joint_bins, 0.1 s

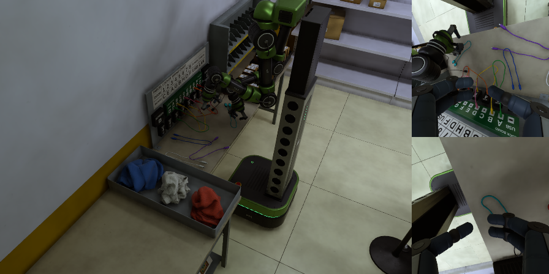R joints -58 3 81 34 -105 77, 218 89 78, 0 -17 -98, 98 -20 3, 22, tips 0 -20 129, 12 19 131, -12 19 131. L joints 39 -16 142 -1 -108 -138, 300 321 315, 10 -46 -88, 24 87 -43, 22, tips 0 20 129, 12 -19 130, -12 -19 130. Torso joints 760. Base. Camera -432 1738 1490, 35 -66 -67, -88 -48 1

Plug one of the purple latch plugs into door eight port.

128 129 127 128 128 128 45 128 128 128 128 128 128 128 128 128 129 128 127 129 128 127 45 128 128 128 128 128 128 128 128 128 128 128 141 128
